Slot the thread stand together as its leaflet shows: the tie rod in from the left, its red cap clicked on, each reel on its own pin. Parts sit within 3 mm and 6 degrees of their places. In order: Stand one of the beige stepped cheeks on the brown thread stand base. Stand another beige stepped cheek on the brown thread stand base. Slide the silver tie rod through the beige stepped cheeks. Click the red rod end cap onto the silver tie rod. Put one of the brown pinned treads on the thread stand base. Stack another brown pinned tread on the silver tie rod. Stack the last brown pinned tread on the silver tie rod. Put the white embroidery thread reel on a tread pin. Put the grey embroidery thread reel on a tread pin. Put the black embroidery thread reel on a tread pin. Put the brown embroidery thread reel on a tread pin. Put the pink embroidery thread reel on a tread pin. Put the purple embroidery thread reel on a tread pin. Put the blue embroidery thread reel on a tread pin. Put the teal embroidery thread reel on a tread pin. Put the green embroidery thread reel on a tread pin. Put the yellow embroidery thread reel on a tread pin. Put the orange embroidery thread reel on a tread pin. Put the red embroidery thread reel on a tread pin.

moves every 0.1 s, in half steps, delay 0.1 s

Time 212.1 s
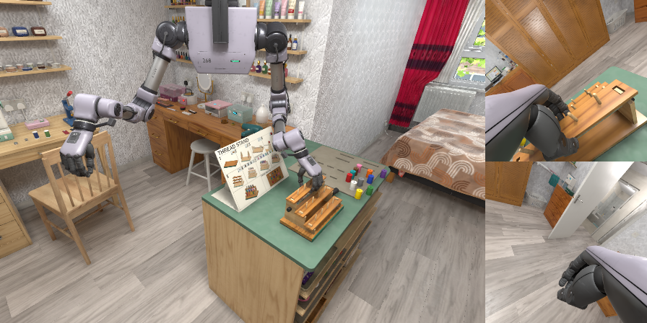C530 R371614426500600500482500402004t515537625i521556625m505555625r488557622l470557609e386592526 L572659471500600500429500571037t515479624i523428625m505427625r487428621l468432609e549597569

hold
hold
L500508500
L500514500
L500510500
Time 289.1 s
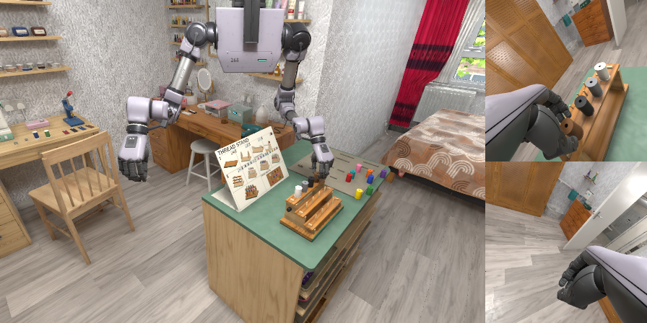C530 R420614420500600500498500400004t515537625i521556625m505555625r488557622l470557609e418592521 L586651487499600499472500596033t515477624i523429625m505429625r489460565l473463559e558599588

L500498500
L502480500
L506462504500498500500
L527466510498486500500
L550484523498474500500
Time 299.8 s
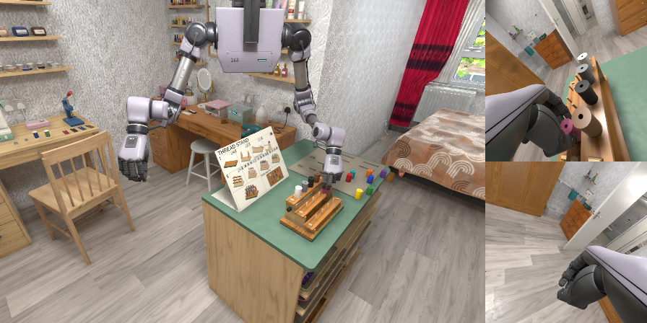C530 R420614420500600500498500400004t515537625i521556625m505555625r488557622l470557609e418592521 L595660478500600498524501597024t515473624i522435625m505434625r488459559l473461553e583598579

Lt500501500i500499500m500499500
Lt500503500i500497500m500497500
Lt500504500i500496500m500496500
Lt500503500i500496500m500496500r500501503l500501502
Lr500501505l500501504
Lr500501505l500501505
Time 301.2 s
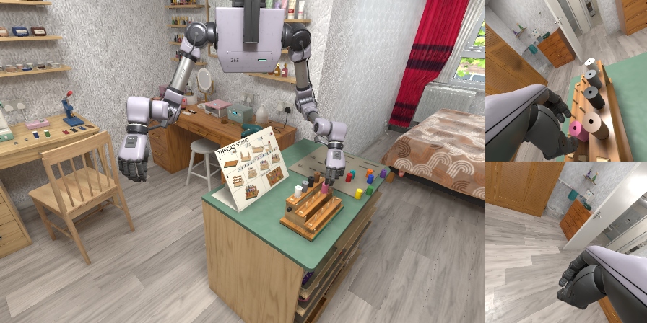C530 R420614420500600500498500400004t515537625i521556625m505555625r488557622l470557609e418592521 L597653479500600499518501598033t515477624i523429625m505429625r489460566l473462559e586597581

L557488520502466504500
L568496528504466502500
L576502533504466500500
L581506537504466500500
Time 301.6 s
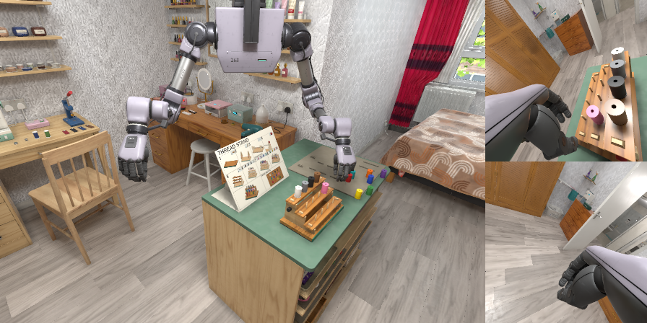C530 R420614420500600500498500400004t515537625i521556625m505555625r488557622l470557609e418592521 L610651484498600501492499600033t515477624i523429625m505429625r489460566l473462559e595592586

L581508539506466500500
L585510540506466500500
L585510542504466500500
L583508543504466500500
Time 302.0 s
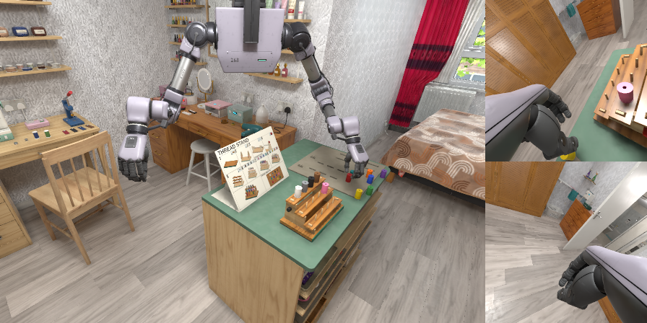C530 R420614420500600500498500400004t515537625i521556625m505555625r488557622l470557609e418592521 L629653492497600504467495594033t515477624i523429625m505429625r489460566l473462559e608583591

L579508543504468500500
L567508536504474500500
L544506523502482500500
L521502511
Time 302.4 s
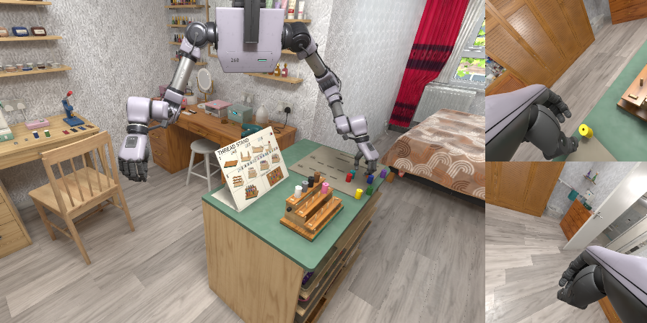C530 R420614420500600500498500400004t515537625i521556625m505555625r488557622l470557609e418592521 L644654501495600506448492585033t515477624i523429625m505429625r489460566l473462559e618574593

L506500504
hold
hold
R500504500 L500504500
R500518500e500518500 L500518500e498520500
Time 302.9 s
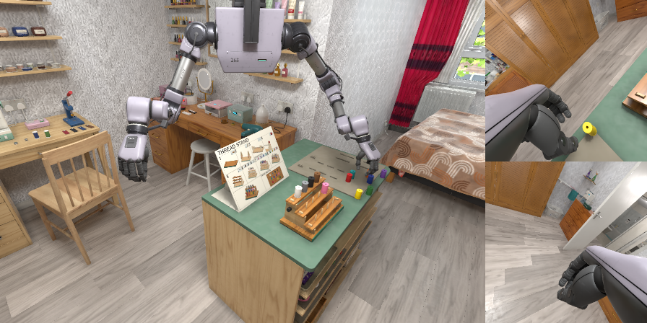C530 R420614420500600500498500400004t515537625i521556625m505555625r488557622l470557609e418592521 L646654502495600506446492584033t515477624i523429625m505429625r489460566l473462559e619573593

R500536500e500536500 L500536500500498500500e498536500
R500546502e500544500 L500544500e498546500
R500544500e500542502 L500544500e496546500
R500540500e500540500 L500540500e500540500
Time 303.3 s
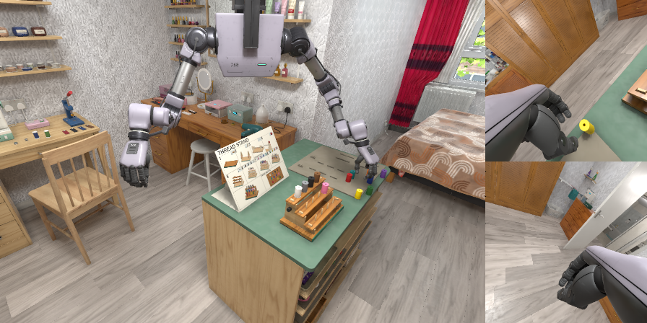C530 R420620420500600500498500400004t515537625i521556625m505555625r488557622l470557609e418598522 L646661502495600506445492583033t515477624i523429625m505429625r489460566l473462559e618580593

R500526500e498532498 L500526500e506526502
L500510500e506510502
hold
hold
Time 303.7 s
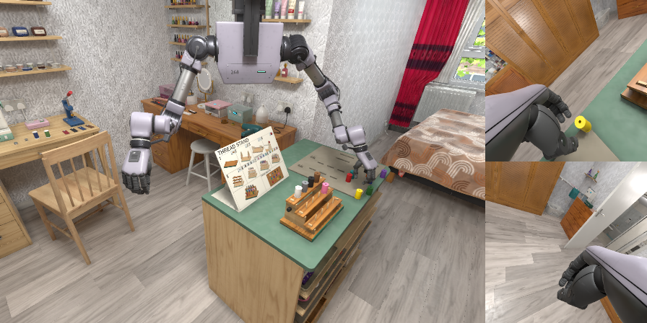C530 R420626420500600500498500400004t515537625i521556625m505555625r488557622l470557609e418605521 L646667502495600506445493583033t515477624i523429625m505429625r489460566l473462559e619586594

R500502500
hold
L508502503500498500500
L525504514500490500500
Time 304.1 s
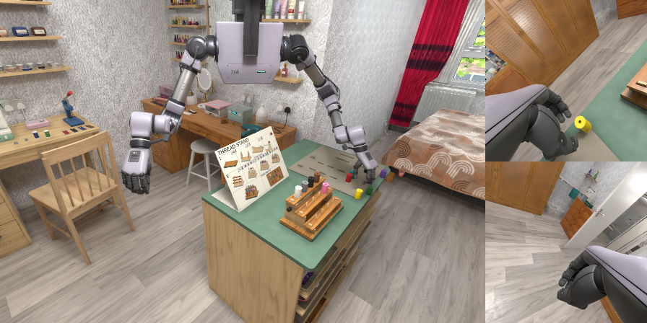C530 R420626420500600500498500400004t515537625i521556625m505555625r488557622l470557609e418604521 L646667502495600506445493583033t515477624i523429625m505429625r489460566l473462559e619586594

L544508529502480498500
L565514544504472498500
L578514553502466498500
L584512557502462498500
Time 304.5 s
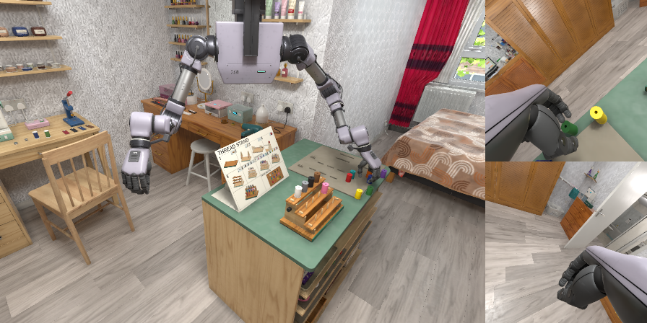C530 R420626420500600500498500400004t515537625i521556625m505555625r488557622l470557609e418604521 L657669509495600507432492573033t515477624i523429625m505429625r489460566l473462559e621583594

L582512561502462498500t500502500i500498500m500498500
L580510561500462498500
L578506561500462496500t500502500i500498500m500498500
L574504561500464494500
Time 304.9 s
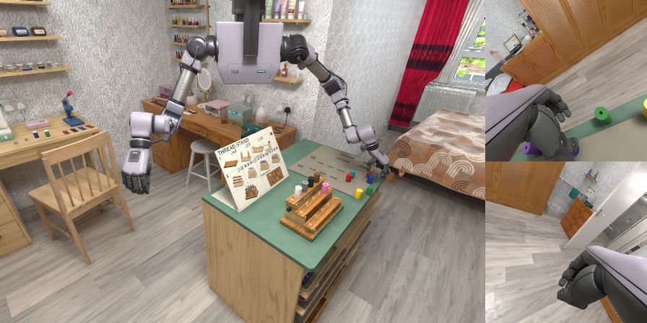C530 R420626420500600500498500400004t515537625i521556625m505555625r488557622l470557609e418604521 L675671522494600505414492551037t515479624i523427625m505427625r489460566l473462559e626577594

L572504563500464494500
L570502563500462496500
L566500564500462494500
L560498560498464494500
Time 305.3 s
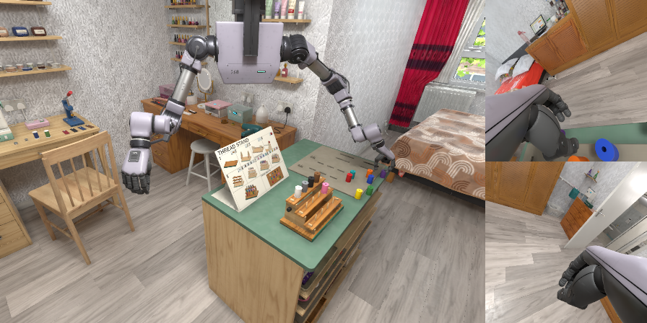C530 R420626420500600500498500400004t515537625i521556625m505555625r488557622l470557609e418604521 L691672535496600503403495525038t515480624i523426625m505427625r489460566l473462559e628575593

L552500555498464494500
L541502539498470494500
L526510528498476496500
L513526515500486498500
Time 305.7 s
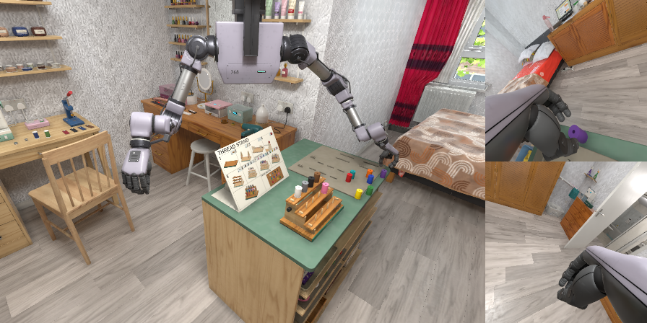C530 R420626420500600500498500400004t515537625i521556625m505555625r488557622l470557609e418604521 L702672546499600501400499500038t515480624i523426625m505427625r489460566l473462559e628575592

L504532504
L498522498
hold
hold
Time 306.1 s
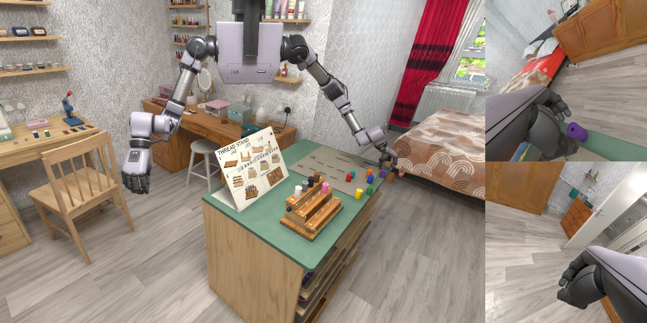C530 R420626420500600500498500400004t515537625i521556625m505555625r488557622l470557609e418605521 L702677547500600501400500497038t515480624i523426625m505427625r489460566l473462559e625582588

hold
L500514500
L500526500498500500500
L498528500
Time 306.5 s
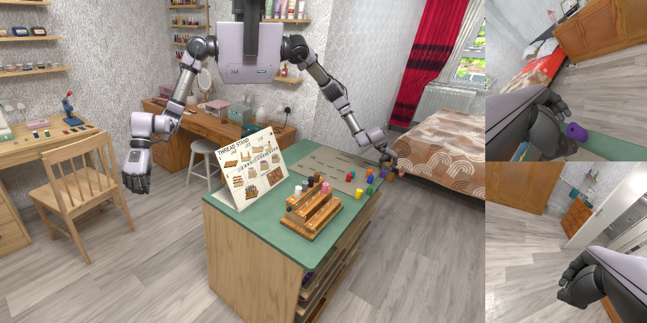C530 R420626420500600500498500400004t515537625i521556625m505555625r488557622l470557609e418604521 L703679547500600500400500497038t515480624i523426625m505427625r489460566l473462559e624583587

L500524500
L500514500
hold
hold
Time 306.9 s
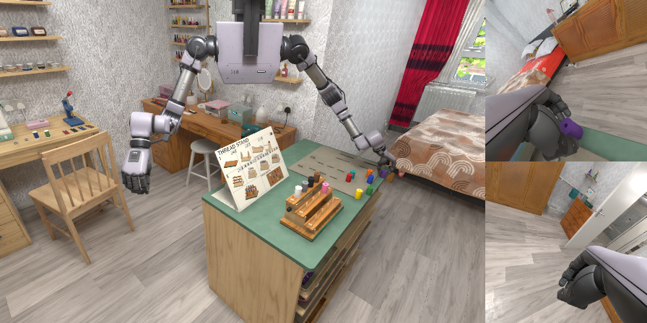C530 R420626420500600500498500400004t515537625i521556625m505555625r488557622l470557609e418605521 L702683547500600500400500497038t515480624i523426625m505427625r489460566l473462559e621588584

hold
Lt500496500i500504500m500503500
Lt500495500i500505500m500505500
Lt500495500i500505500m500505500
Lt500496500i500505500m500505500
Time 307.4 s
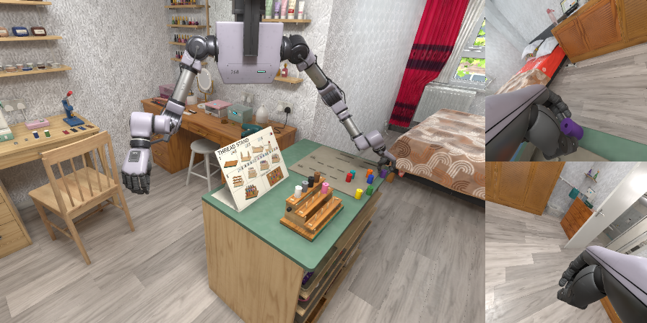C530 R420626420500600500498500400004t515537625i521556625m505555625r488557622l470557609e418605521 L702683547500600500400500497032t515477624i523430625m505429625r489460566l473462559e621588584

Lt500496500m500504500
Lm500502499
Lt501493499i500504499m500504499r500500498l500500498
Lt501489497i500506498m500505498r500500497
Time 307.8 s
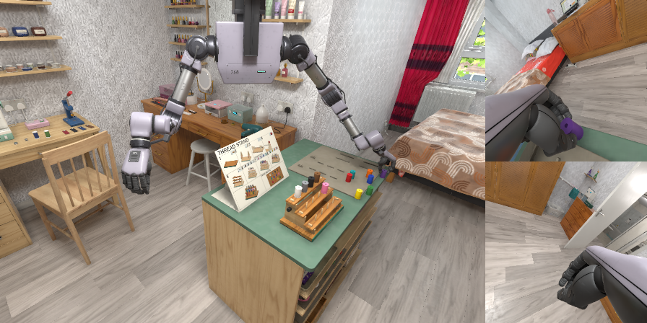C530 R420626420500600500498500400004t515537625i521556625m505555625r488557622l470557609e418605521 L702683547500600500400500497024t515473624i522434626m505434625r489460566l473462559e621588584

L500494500t501490497r500500497l500500497
L500484500t501491498r500500497
L502468500t501492498m500504499r500500497l500500498
L502452502r500500497l500500498
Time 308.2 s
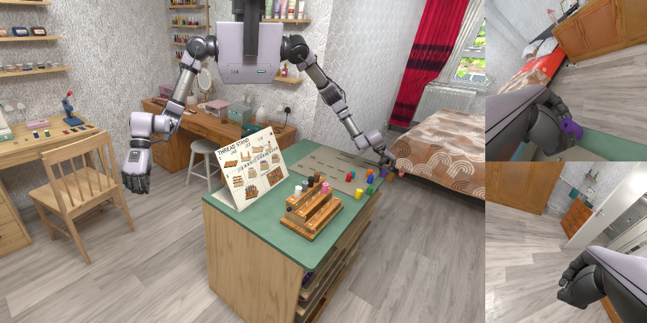C530 R420626420500600500498500400004t515537625i521556625m505555625r488557622l470557609e418604521 L702681547500600500400500497021t515471624i522435625m505435625r489460562l473462556e622586585

L500448502r500500497l500500498
L500454500
L500470498t501492498i500505499r500499497l500499498
Lt501493498m500503499
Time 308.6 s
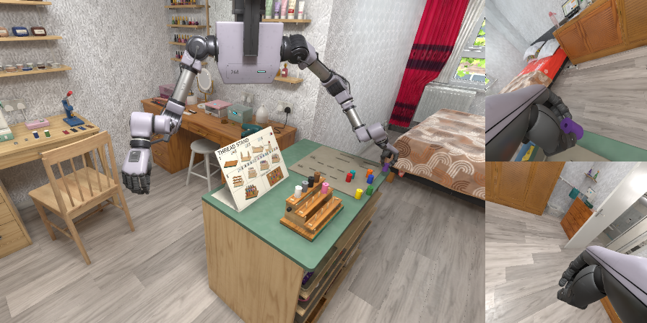C530 R420626420500600500498500400004t515537625i521556625m505555625r488557622l470557609e418604521 L702671547500600500400500497021t515471624i522435625m505436625r489460559l473462554e629575592

Li500504499
L498500500r500498499l500499499
hold
Ll500499499
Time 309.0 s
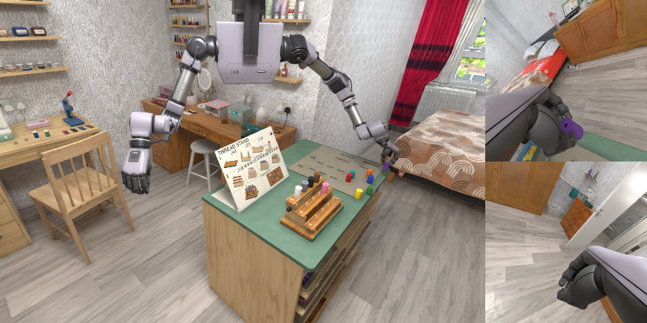C530 R420626420500600500498500400004t515537625i521556625m505555625r488557622l470557609e418604521 L702669547500600500400500496021t515471624i522435625m505436625r488458556l473461552e630572592

L491500491502504500500
L478496473502512502500
L459494453502520502500t501492498i500505499
L444490436504528504500
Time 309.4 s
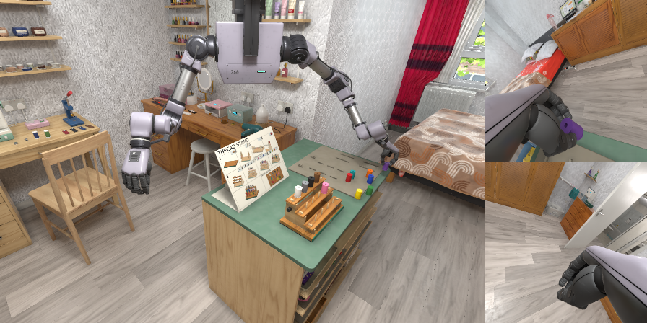C530 R420626420500600500498500400004t515537625i521556625m505555625r488557622l470557609e418605521 L700669544499600501400499501021t515471624i522435625m505436625r488457556l472460551e630572593

L431488426504534504500
L429486423504536504500
L425486427504534504500
L421484429502534504500
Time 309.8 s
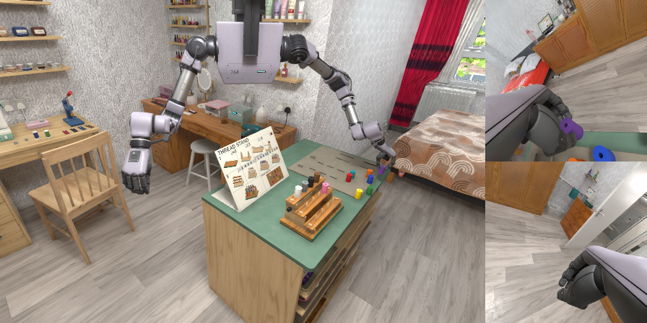C530 R420626420500600500498500400004t515537625i521556625m505555625r488557622l470557609e418605521 L686667529498600504403497524021t515471624i522435625m505436625r488457556l472460551e630571593

L421482431500536504500
L417480431500536504500t501493499i500504499
L418480435500536504500
L416478437500536504500
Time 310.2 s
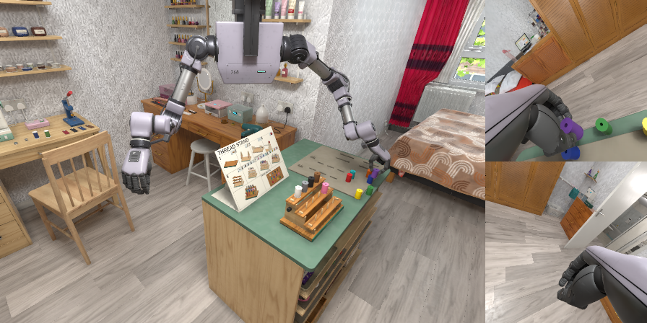C530 R420626420500600500498500400004t515537625i521556625m505555625r488557622l470557609e418605521 L668663514498600507413495549021t515471624i522435625m505436625r488457556l472460551e629574593

L414476440500536504500t500494498
L412476440498536502500t500495499i500503500m500502500r500501501l500500501
L414476446498536502500t500496499r500501502
L412474446498536502500r500501502l500501502
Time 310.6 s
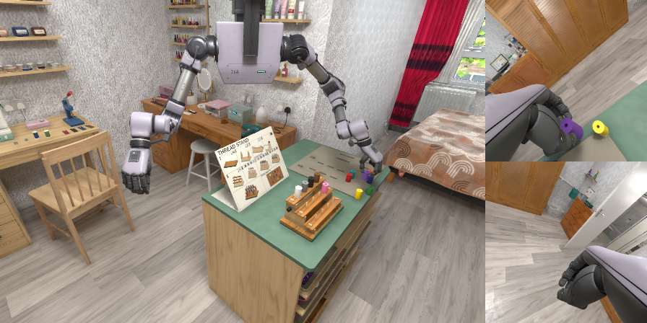C530 R420626420500600500498500400004t515537625i521556625m505555625r488557622l470557609e418605521 L650657501498600507429494570021t514472624i522435625m505435625r488457556l472460551e623581593

L412472448498536502500t501497499i500502499m500501499r500501502
L412472450496536502500r500501502l500501502
L412472450496536502500t501498500r500501503l500501502
L415472454496536502500t500496500l500501502
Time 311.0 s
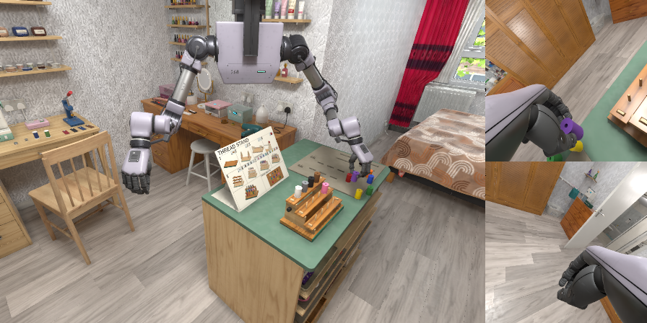C530 R420626420500600500498500400004t515537625i521556625m505555625r488557622l470557609e418605521 L630651490499600506451494587022t515472624i522435625m505435625r488459559l473461553e614592590

L415474456496538502500t501491498i500504499m500503499r500499500
L417478457496538502500r500499498l500499498
L417482459496536502500t501493498r500499497
L419484463496536500500t500495499
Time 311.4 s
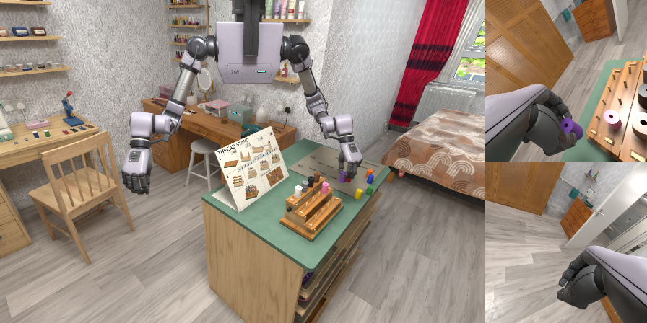C530 R420626420500600500498500400004t515537625i521556625m505555625r488557622l470557609e418605521 L612646480499600503477497597021t515471624i522435625m505435625r488458560l473462555e601603583

L424492469496536500500
L428498471498538500500
L436506474498536500500t501495499m500502500r500500501
L449512479498534500500i500503500
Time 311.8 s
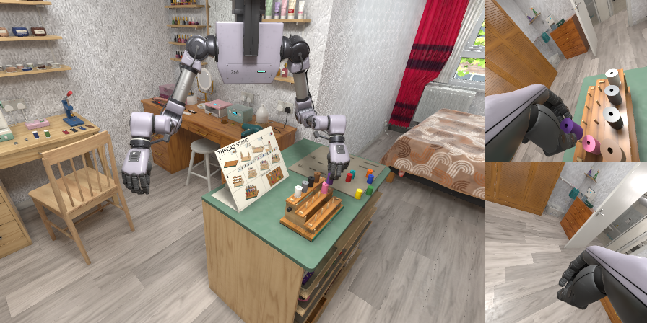C530 R420626420500600500498500400004t515537625i521556625m505555625r488557622l470557609e418605521 L595644473500600501505499600021t514472624i522435625m505435625r488458558l473461553e585612575

L463520486500526500500l500500501
L482530493500514500500t501496499r500500501
L492528499500506500500t500497499i500502499m500501499r500501502l500500502
L498514502r500501502l500501502
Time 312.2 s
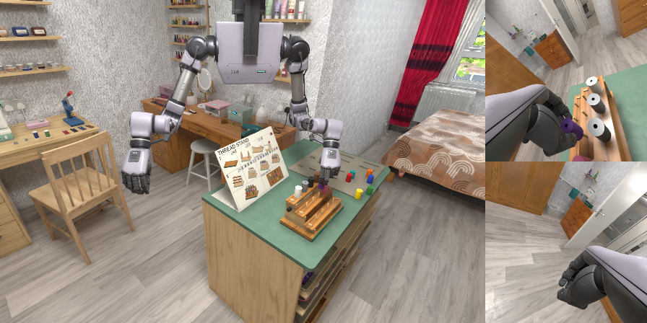C530 R420626420500600500498500400004t515537625i521556625m505555625r488557622l470557609e418605521 L586648469501600500523500597022t515472624i522435626m505435625r488458559l473461554e577614570

L500504500t500498500r500501502
Lt501496500m500501500r500500502l500501501
Lt501493499i500503500m500503500r500500501
L500504500500500502500r500499498l500499499
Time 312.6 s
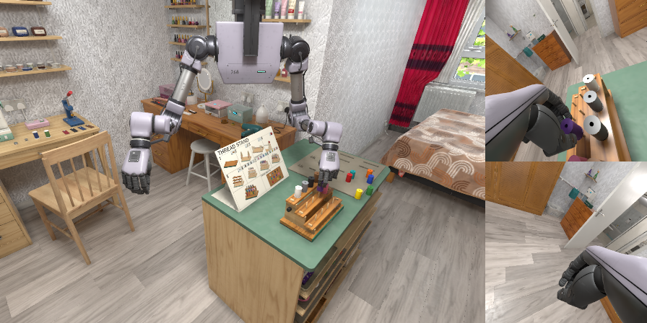C530 R420626420500600500498500400004t515537625i521556625m505555625r488557622l470557609e418605521 L586650469501600500524500597022t514472624i522435625m505435625r489459562l473462556e576614570

L500512498500498504500t501495498m500502499l500499498
L502516498500498504500t500496499m500502499
L500518498500500502500t500497499i500502499m500501499r500501500l500501500
L500514500t500498500m500501500r500501502l500500501
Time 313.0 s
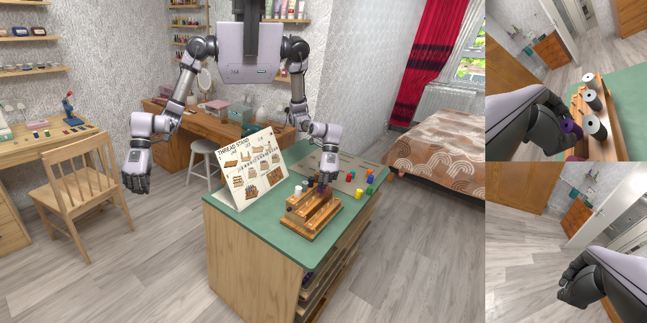C530 R420626420500600500498500400004t515537625i521556625m505555625r488557622l470557609e418605521 L586652469498600500523500597021t515472624i522435626m505435625r488458560l473461554e577614570

Ll500500502
Lr500500502l500500502
hold
Li500501500r500500501
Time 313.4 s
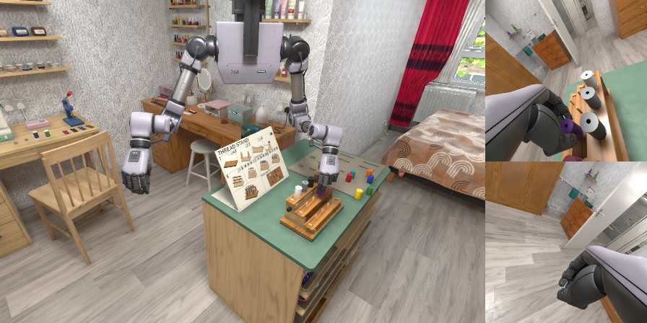C530 R420626420500600500498500400004t515537625i521556625m505555625r488557622l470557609e418605521 L586654469498600500524500597022t514473625i522435625m505435625r489459562l473462556e577614570

L500506500t501498500r500500501l500500501
L500516500r500500502
L500524500
L500526500l500501501
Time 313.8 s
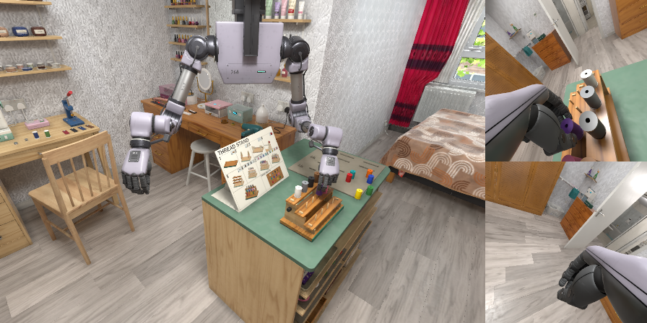C530 R420626420500600500498500400004t515537625i521556625m505555625r488557622l470557609e418605521 L586656469498600500524500597023t515473625i522434626m505435626r489459563l473462557e576614570

L500518500
hold
Lt500499500i500501500m500501500
Lt500501500i500501500m500501500l500499499
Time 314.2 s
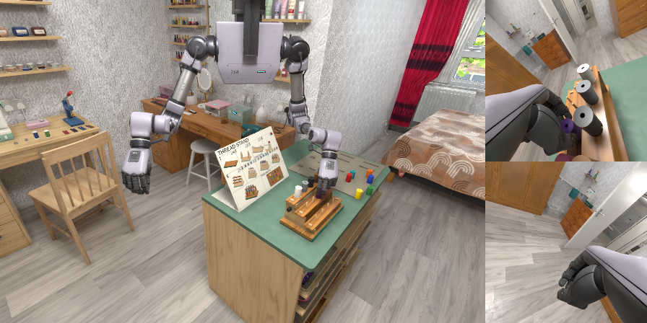C530 R420626420500600500498500400004t515537625i521556625m505555625r488557622l470557609e418605521 L586660469498600500524500597023t515473625i522434626m505435625r489459564l473463558e576614570

Li500499500m500499500
Lt500501500
Lt500501500i500498500m500498500
Lt500502500i500498500m500498500
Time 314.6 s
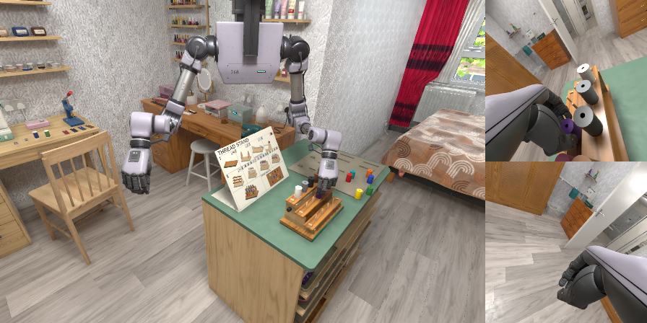C530 R420626420500600500498500400004t515537625i521556625m505555625r488557622l470557609e418605521 L586660469498600500524500597025t515474625i522433626m505434626r489459564l473462557e576614570

Lt500505500i500495500m500495500
Lm500495500r500500501l500501501
Lt500502500l500501502
Lr500501501
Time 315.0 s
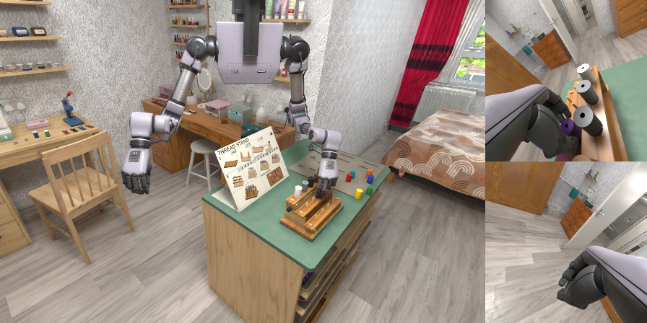C530 R420626420500600500498500400004t515537625i521556625m505555625r488557622l470557609e418605521 L586660469498600500524500597034t515478625i523429626m505429626r489459565l473462558e576614570

hold
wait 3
L502480500r500500501
L508460501
L535458510500506504500i500501500
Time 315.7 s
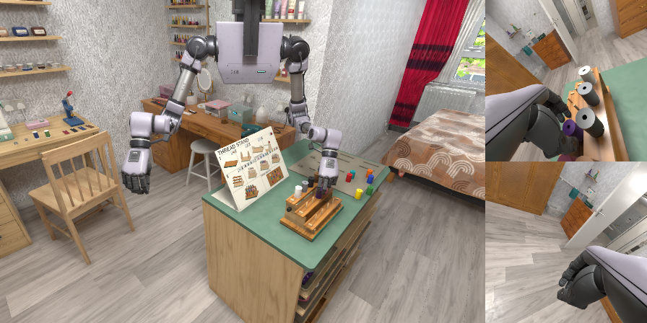C530 R420626420500600500498500400004t515537625i521556625m505555625r488557622l470557609e418605521 L586657469498600500524500597035t515478625i523428626m505428626r489460566l473463559e576614570

L561470518502510506500
L586490528502510506500
L595510536502508506500
L597526544504506506500
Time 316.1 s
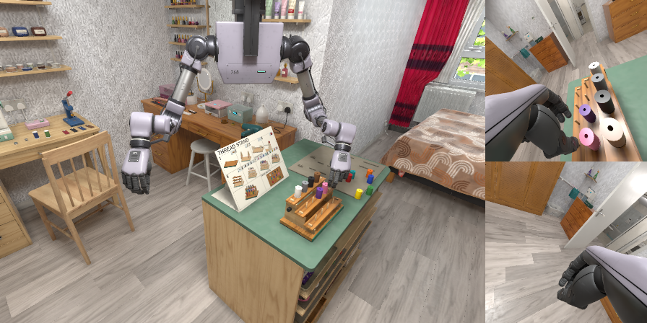C530 R420626420500600500498500400004t515537625i521556625m505555625r488557622l470557609e418604521 L601652474495600502530500595034t515478625i523429626m505428626r489460566l473463559e598607575

L595532546504504504500i500499500
L593532548502502504500
L590530552502502502500
L592530556t500502500i500498500m500498500
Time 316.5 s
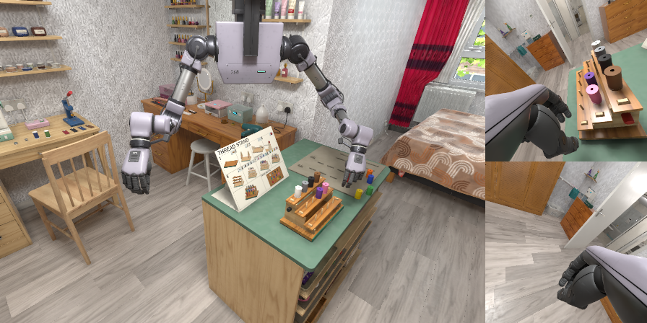C530 R420626420500600500498500400004t515537625i521556625m505555625r488557622l470557609e418604521 L621659484492600505533498594035t515478625i523428626m505428626r489460566l473463559e620590580

L590530558
L586528560502498500500
L586524564
L580520565502496498500
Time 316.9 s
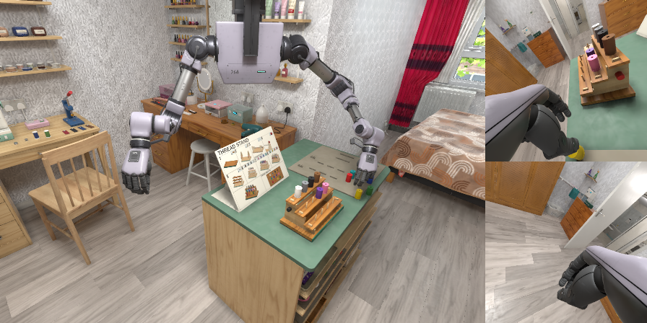C530 R420626420500600500498500400004t515537625i521556625m505555625r488557622l470557609e418604521 L640665497492600506532497595038t515480625i523427626m505426626r489460566l473463559e631576582

L583518571500496496500
L577514571500496496500
L577512573500494496500
L575508577498492494500
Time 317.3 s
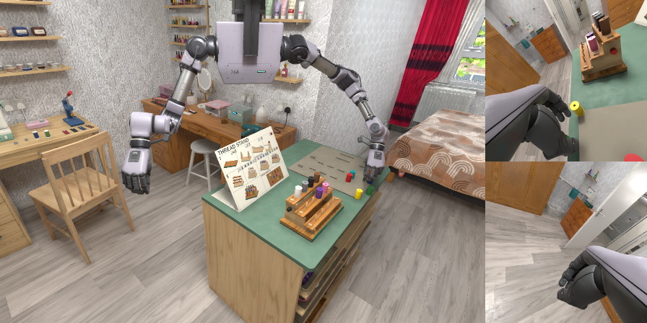C530 R420626420500600500498500400004t515537625i521556625m505555625r488557622l470557609e418604521 L658669512495600505529496596038t515480625i523427626m505426626r489460566l473463559e637567582

L569506578496492494500
L563504570495494492500
L546506553494494494500
L524522530
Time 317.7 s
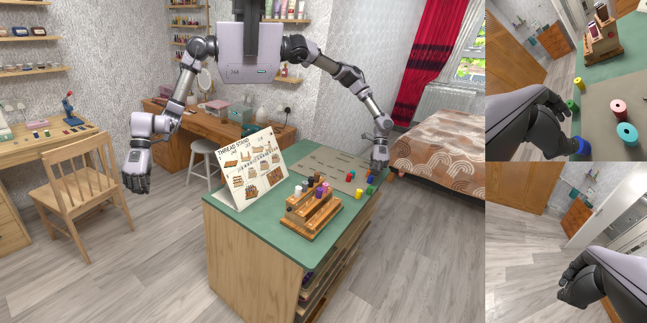C530 R420626420500600500498500400004t515537625i521556625m505555625r488557622l470557609e418604521 L673670527500600502524499597038t515480625i523427626m505426626r489460566l473463559e639562582

L507534514498498498500
L498526502
hold
L502500500
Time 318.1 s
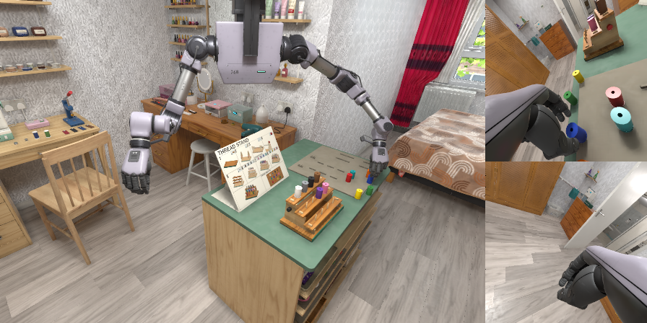C530 R419626420500600500498500400004t515537625i521556625m505555625r488557622l470557609e418605521 L675675530500600499522500597038t515480625i523427626m505426626r489460566l473463559e636568582

hold
L500502500
L502512498
L502524498500500502500
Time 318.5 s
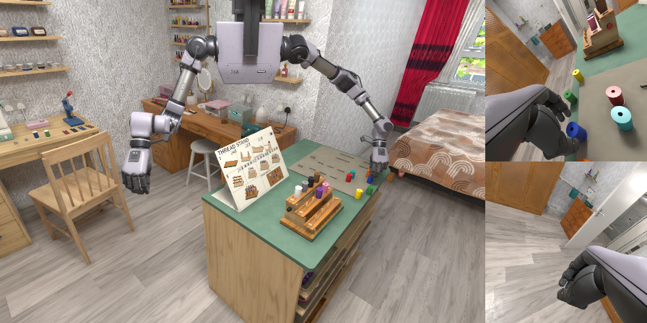C530 R420626420500600500498500400004t515537625i521556625m505555625r488557622l470557609e418605521 L675675530501600500522500597038t515480625i523427626m505426626r489460566l473463559e636568582

L500528498
L500524498
L500514500
L500506500
